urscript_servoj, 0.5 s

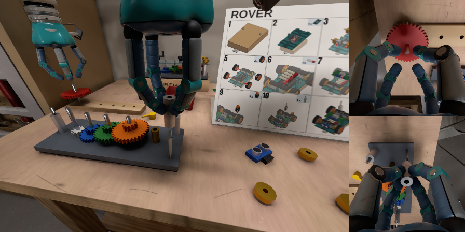R joints 86 25 -65 114 90 -98 -15, 316 -15 125, 0 0 -100, -51 86 0, 10, tips 0 -12 123, 12 0 123, 0 12 123, -12 0 124. L joints 79 48 -63 69 -95 95 -23, 577 272 106, 0 0 -100, 51 -86 0, 27, tips 0 20 123, 21 0 123, 0 -20 123, -21 0 123. Torso joints 399. Base. Head -5 31. Camera 167 -8 194, 85 -8 -52, -9 -100 0
servoj([1.5089, 0.4444, -1.1349, 1.9944, 1.5721, -1.7106, -0.2684]) # right
rq_move(234) # right
set_thumb([0.000, -0.012, 0.123]) # right
set_index([0.012, 0.000, 0.123]) # right
set_middle([0.000, 0.012, 0.123]) # right
set_ring([-0.012, 0.000, 0.124]) # right
servoj([1.3766, 0.8292, -1.0923, 1.2051, -1.6510, 1.6501, -0.3966]) # left
rq_move(201) # left
set_thumb([0.000, 0.020, 0.123]) # left
set_index([0.021, 0.000, 0.123]) # left
set_middle([0.000, -0.020, 0.123]) # left
set_ring([-0.021, 0.000, 0.123]) # left
set_torso([0.399])
set_base([0.000, 0.000, 0.0000])
set_head([-0.0888, 0.5416])

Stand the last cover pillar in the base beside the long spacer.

servoj([1.5008, 0.4428, -1.1437, 1.9953, 1.5609, -1.7047, -0.2694]) # right
rq_move(255) # right
set_thumb([0.000, -0.004, 0.119]) # right
set_index([0.001, 0.000, 0.117]) # right
set_middle([-0.001, 0.000, 0.117]) # right
set_ring([0.001, -0.001, 0.117]) # right
rq_move(200) # left
set_base([0.000, 0.000, -0.0003])
set_head([-0.0862, 0.5416])
